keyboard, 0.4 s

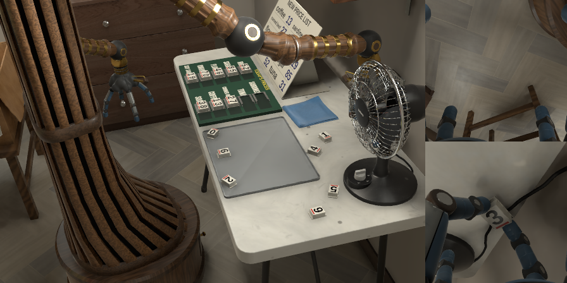R 453 985 1400, 14 98 -12, 97 -16 -20, 31, tips 0 -24 178, 129 0 171, 1 26 178, -116 0 177. L -477 1207 1981, 0 100 0, 44 0 -90, 195, tips 0 110 179, 110 0 179, 0 -110 179, -110 0 179. Base. Camera 1774, -5 58 81, 100 8 0

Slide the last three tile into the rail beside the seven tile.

R> a70 r19 w16 k1 q10 j2 x15
